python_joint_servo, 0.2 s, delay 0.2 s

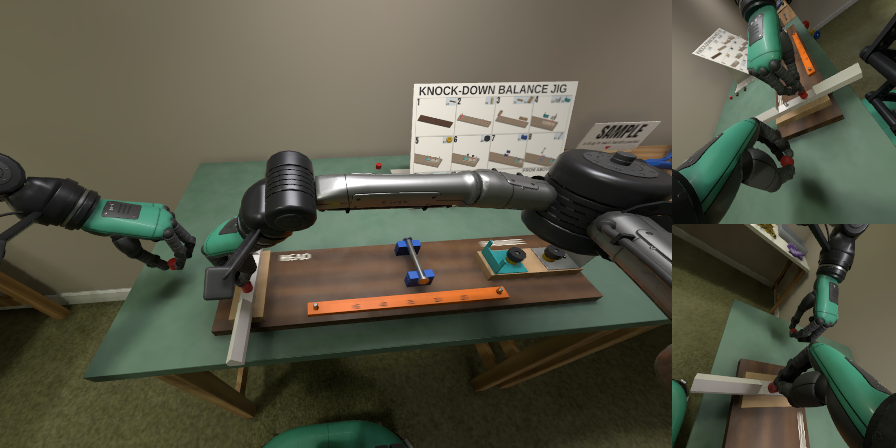R joints 90 23 -86 116 -114 62 -149, 368 121 91, 0 0 -100, 41 91 0, 0, tips 14 47 122, 21 52 126, 5 49 124, -10 42 56, -22 41 51. L joints 92 83 -88 114 116 -61 -52, 420 259 79, 0 -1 -100, -27 96 0, 9, tips 15 -35 124, 23 -57 125, 6 -60 125, -10 -43 56, -22 -42 51. Torso joints 235. Base. Head -5 38. Camera 144 -7 438, 70 -7 -72, -9 -100 1
right.servo_j([1.565, 0.405, -1.497, 2.032, -1.988, 1.075, -2.607])
right.gripper.move(0.000)
right.move_thumb(0.014, 0.047, 0.122)
right.move_index(0.021, 0.052, 0.126)
right.move_middle(0.005, 0.049, 0.124)
right.move_ring(-0.010, 0.042, 0.056)
right.move_little(-0.022, 0.041, 0.051)
left.servo_j([1.598, 1.456, -1.542, 1.996, 2.027, -1.060, -0.906])
left.gripper.move(0.009)
left.move_thumb(0.015, -0.035, 0.124)
left.move_index(0.023, -0.057, 0.125)
left.move_middle(0.006, -0.060, 0.125)
left.move_ring(-0.010, -0.043, 0.056)
left.move_little(-0.022, -0.042, 0.051)
torso.move(0.235)
base.move(0.000, 0.000, 0.000)
head.move(-0.088, 0.662)

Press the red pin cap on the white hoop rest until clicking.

right.servo_j([1.559, 0.401, -1.503, 2.027, -1.997, 1.069, -2.606])
right.move_thumb(0.019, 0.072, 0.109)
right.move_index(0.020, 0.036, 0.119)
right.move_middle(0.005, 0.038, 0.117)
right.move_ring(-0.010, 0.043, 0.056)
right.move_little(-0.021, 0.041, 0.052)
left.gripper.move(0.000)
left.move_thumb(0.016, -0.044, 0.121)
left.move_index(0.022, -0.051, 0.123)
left.move_middle(0.006, -0.055, 0.123)
